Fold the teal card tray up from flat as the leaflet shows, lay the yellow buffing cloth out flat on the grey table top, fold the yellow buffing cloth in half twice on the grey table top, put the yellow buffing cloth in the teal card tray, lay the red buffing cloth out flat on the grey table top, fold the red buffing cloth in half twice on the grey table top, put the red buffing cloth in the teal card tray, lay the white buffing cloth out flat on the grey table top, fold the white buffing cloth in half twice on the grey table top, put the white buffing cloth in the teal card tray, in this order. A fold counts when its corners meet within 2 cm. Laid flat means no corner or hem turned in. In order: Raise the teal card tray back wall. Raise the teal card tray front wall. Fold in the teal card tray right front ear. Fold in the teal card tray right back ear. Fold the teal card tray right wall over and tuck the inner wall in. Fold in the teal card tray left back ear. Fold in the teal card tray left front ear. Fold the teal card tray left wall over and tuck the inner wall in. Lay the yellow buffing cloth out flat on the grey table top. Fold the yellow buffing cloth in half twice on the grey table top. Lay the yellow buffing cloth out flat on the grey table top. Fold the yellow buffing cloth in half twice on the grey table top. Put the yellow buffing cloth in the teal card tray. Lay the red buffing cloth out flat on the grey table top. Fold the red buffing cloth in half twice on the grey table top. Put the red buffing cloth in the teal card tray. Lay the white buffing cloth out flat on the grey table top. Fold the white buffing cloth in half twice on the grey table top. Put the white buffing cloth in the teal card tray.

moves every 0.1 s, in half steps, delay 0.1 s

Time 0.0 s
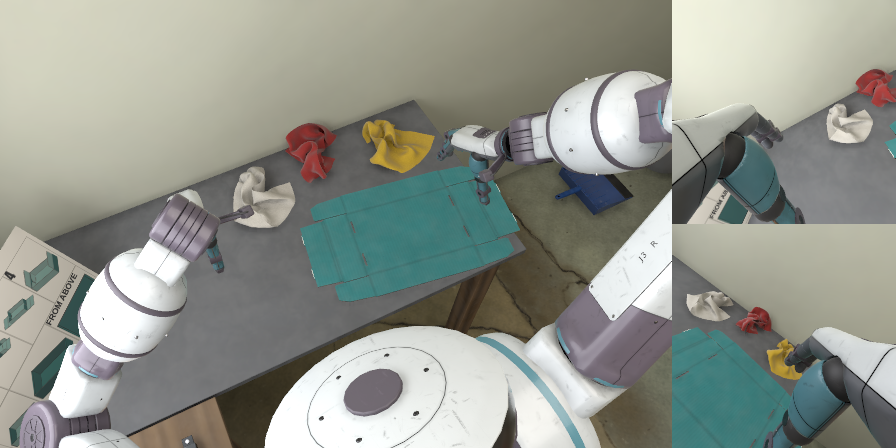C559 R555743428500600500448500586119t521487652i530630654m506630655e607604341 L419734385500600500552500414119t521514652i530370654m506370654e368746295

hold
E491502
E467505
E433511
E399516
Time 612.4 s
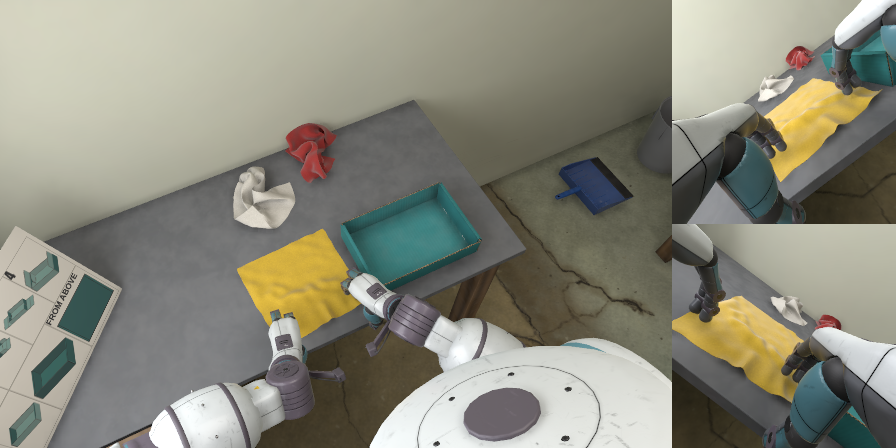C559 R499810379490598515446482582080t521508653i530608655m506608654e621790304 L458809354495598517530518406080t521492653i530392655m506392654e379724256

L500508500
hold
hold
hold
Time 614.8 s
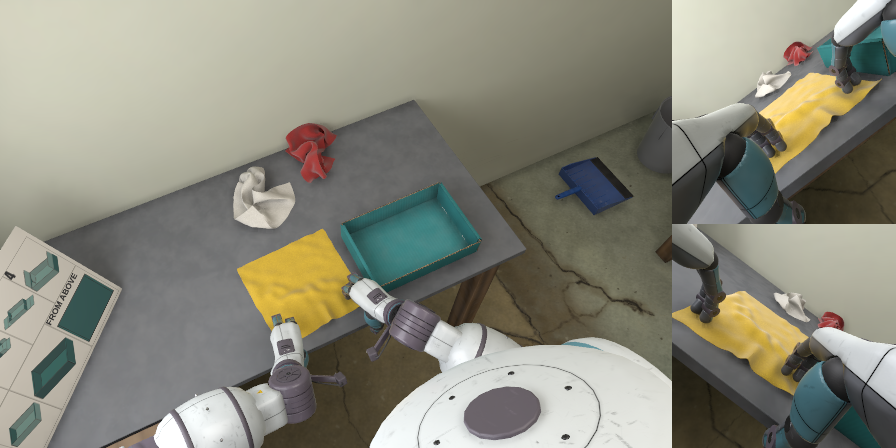C559 R499813378490598514446483582081t521508653i530608655m505609654e622790301 L458814353494598517530517406081t521492653i530392655m506390654e380726255

R502508480511500506500m501497501 L499508481511500504500
R503512479515500510500t500502500i500499500m500498500 L497512480518500505500t500498500i500502500
R502514476518498512500t500503500m500499500 L498514478521500507500m500501500e506526469
R500514475520498513500t500506500i500496500m500498499 L497514480523500508500t500495500i500503500m500502500
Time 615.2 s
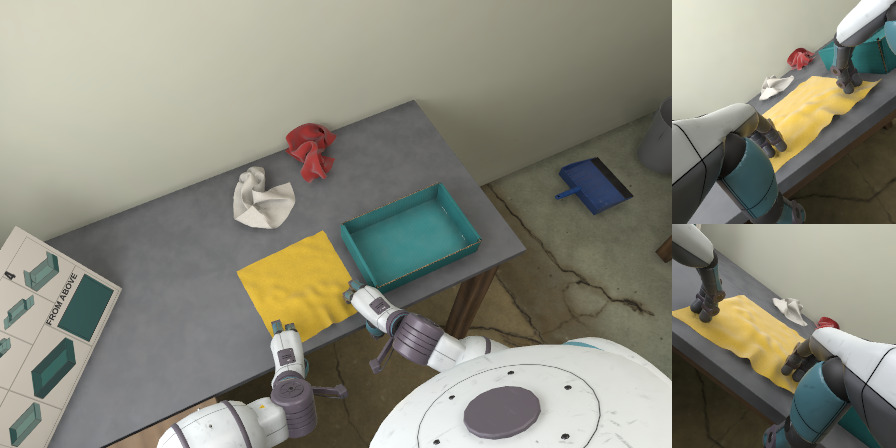C559 R500815375486597522447474580080t521508653i530608655m506609655e625790294 L457815350492597524529526408079t521492653i530393655m506391654e380729249

R500514475521500516500t500502500i500498500m500497500 L499514481525500509500t500498500i500502500m500503500
R500514475523500517500t500503500i500498500m500499500 L497514480527500508500t500497500i500502500m500501500
R500514475524500518500t500507500i500495500m500497500 L497514480527500508500t500492500i500506500m500503500e513528468
R500512475525500516500t500502500i500497500m500497500 L497512480527498508500t500497500i500503500
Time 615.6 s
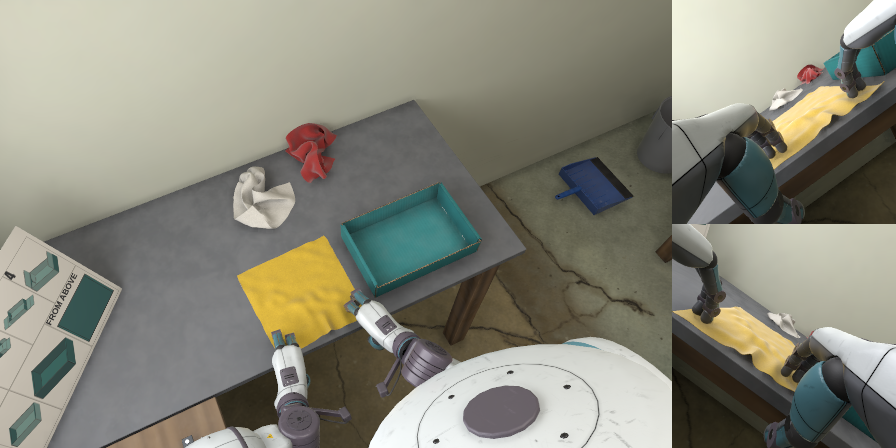C559 R499817370475589538450455574073t521513653i530605655m506608654e628788273 L457817346486589543527545415073t521488653i530395654m506392654e382737241

R500512475524500515500t500501500i500496500m500495500e477492392 L498510483527498508500t500499500i500504500m500505500
R499512477522500514500t500501500i500496500m500495500e470492400 L497512485527500510500t500499500i500503500m500505500
R497508480521500516500t500502500m500495500e461490404 L496510486525500509500t500498500i500504500m500505500
R498508483520500513500t500500501i500499500m500499500e450490407 L498508487521500507500m500505500
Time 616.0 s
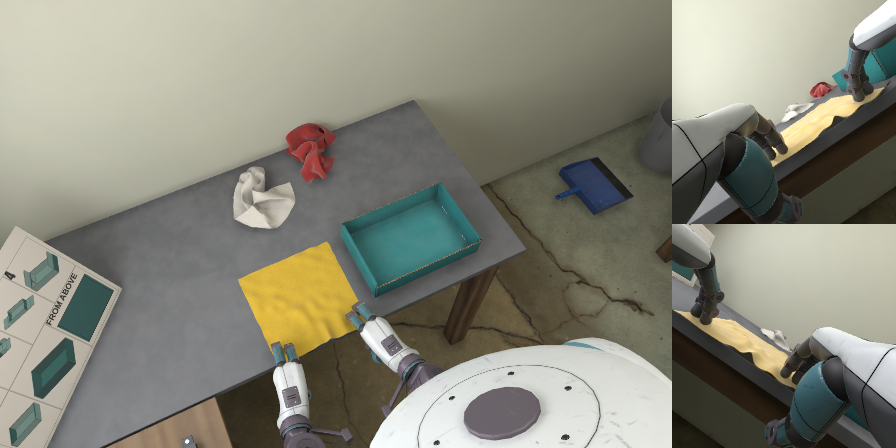C559 R499818366467580550455440566066t521516653i530601655m506603654e625787257 L456818343481580557525560424066t521484653i530399655m506397654e384741237

R498506487t500505500i500497500m500499500e473494449 L500506491513500505500t500496500i500503500m500501500
Rt500501500i500499500m500499500e505498503 L499504497t499500500i500501500m500501500
Rt500501500i500498500e528500536 Lt500499500i500502500m500501500
Rt500499500m500498500e534500546 L499500502500500500500t500501500i500501500
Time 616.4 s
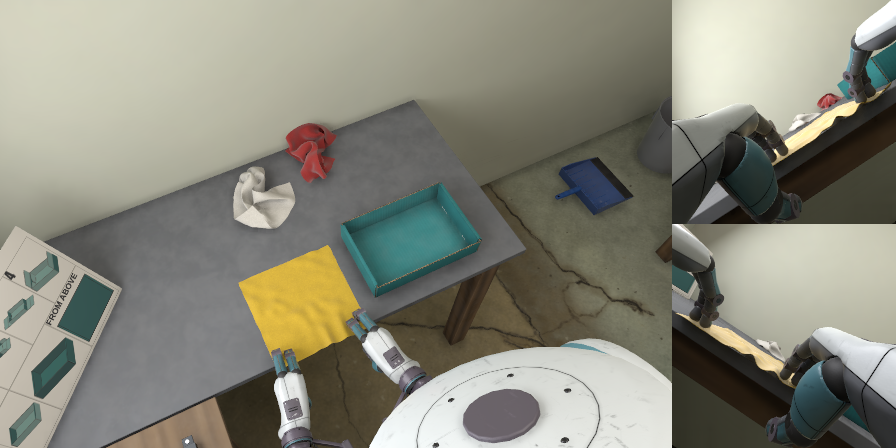C559 R498819363462573557459432560060t521519653i530599655m506600654e620786247 L456819342479573565522568431060t521481653i530401655m506400654e386744235

Rt500499500e536500551 Lm500501500
R498502499502500501500t500501500e536498551 Lt500499500i500502500m500501500
R499502497506500506500t500501500e518498521 L499502497506500501500i500501500
R499504493510500507500t500505500i500497500m500499500 L498504495511500504500t500495500i500503500m500502500
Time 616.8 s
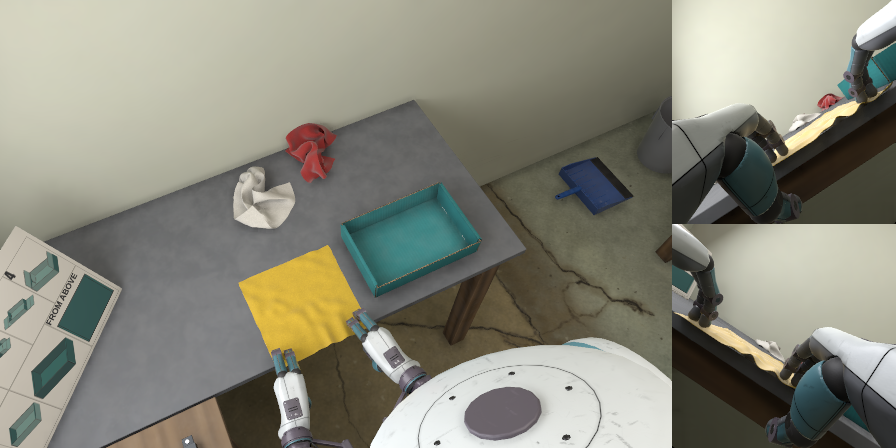C559 R498819363462573557459431560060t521518653i530599655m506599654e628785257 L456819342479573565522569431060t521482653i530402655m506401654e386744235

R498504487510500507500t500502500m500497500 L499504493513500505500t500498500m500502500
R498502487511500506500t500502500i500498500m500499500 L497502494511500504500t500498500m500501500
R497502494507500504500t500507499i500495499m500497499 L498502495508500502500t500494499i500505499m500503499
R498502499505500503500t500501500i500498500m500498500 L499502497506500501500t500499500i500502500m500503500
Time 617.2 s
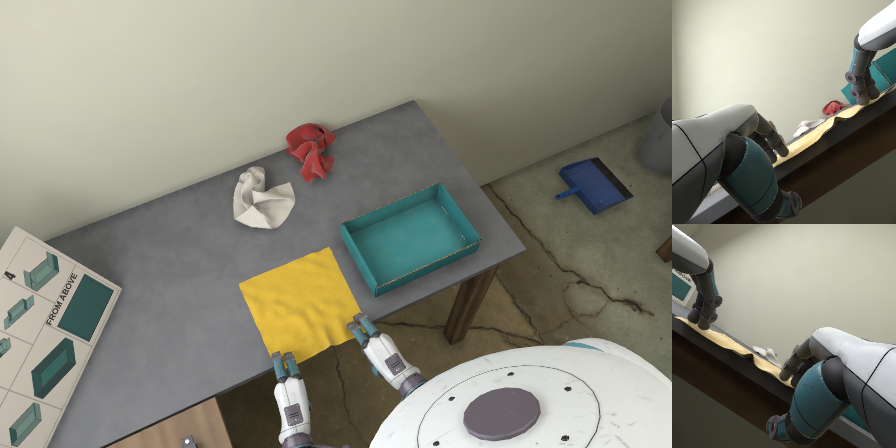C559 R498819362459566562463425555055t522521653i530596655m506597654e627785253 L455819341477566571520575437054t521479653i530404655m506403654e388746234

Rt500502500i500497500 Lt500498500i500502500m500501500
Rt500497500i500500501 Lt500503501i500500501m500501501
Rm500499500 Lt500502500
hold
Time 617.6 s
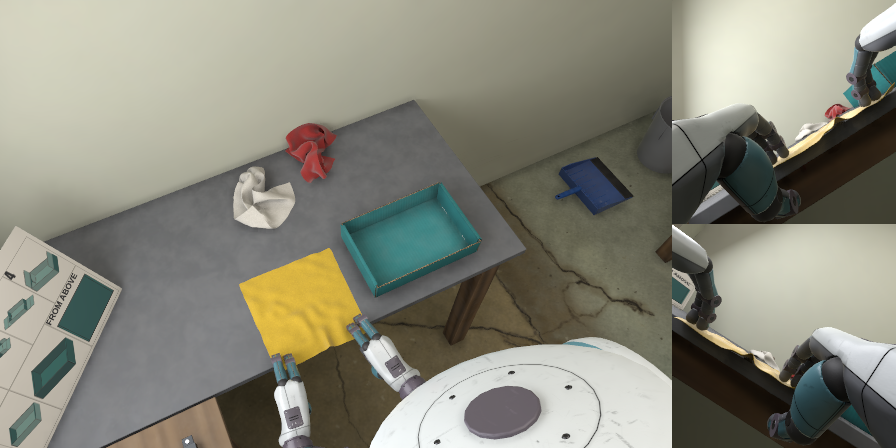C559 R498819362458564564464423553050t521524653i530595655m506595654e628785255 L455819341476564573520577439050t521476653i530406655m506405654e388747234

Rt500499500
Rt500501500i500497499m500499500 L499500502t500499500i500503499m500502499
R501498498t500504500i500495499m500495500 L498498504i500502499m500501499
R501496498m500499500 L494496506t500495499i500504499m500502499
R498494499t500500501i500499500m500499500 L496494507t500499500i500501500m500501500e495492509
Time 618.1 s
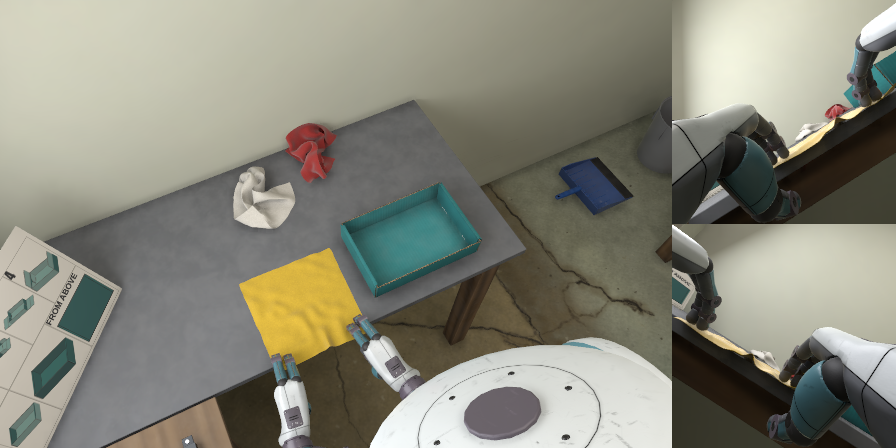C559 R498819361458564564464423553050t521523653i530594654m506594654e628785255 L455819341476564573520577439050t521477653i530407654m506406654e388747234

R497494501t500502500i500497500m500497500e493500492 L499492506t500497500i500503500m500504500
R498492504t500505500i500494500m500493500 L499492506t500495501i500506501m500507501
R498490504t500506500i500491500m500490500 L498494504t500491500i500509500m500509500
R498490504t500508500i500490500m500490500 L498492504t500490500i500510500m500510500
